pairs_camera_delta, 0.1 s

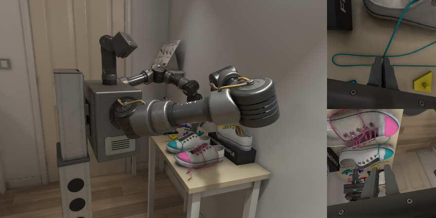R 162 70 935, -31 64 70, -88 8 -47, 12. L 192 148 1291, 0 100 5, -99 0 -14, 3. Base. Camera 507, 4 -97 -25

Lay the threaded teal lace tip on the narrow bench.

R: position x=+0 y=+0 z=+0 | L: position x=+0 y=-3 z=+17 rotation rx=+10.0 ry=+4.4 rz=+2.4 grip=+3 | base forward=+0 left=+0 turn_left=+0.0
